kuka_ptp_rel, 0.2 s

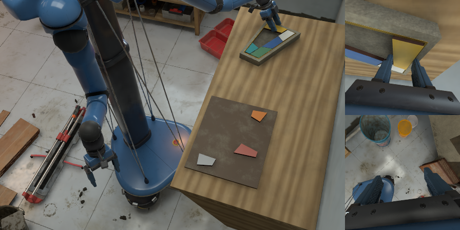R joints 35 -10 136 0 -106 149, 347 -399 199, 27 -18 -95, -8 -98 17, 94. L joints 84 35 45 32 -70 -78, 248 783 57, 52 13 -85, -25 97 -1, 44. Torso joints 806. Base. Camera 1039 -545 1511, -45 33 -83, 68 72 -8

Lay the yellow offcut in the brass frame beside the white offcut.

R: PTP_REL {A1 -0.09, A2 0.00, A3 0.02, A4 -0.05, A5 -0.01, A6 0.06}
L: PTP_REL {A1 -0.01, A2 0.60, A3 -1.40, A4 0.17, A5 0.36, A6 -0.85}
L: GRIP(58.7)
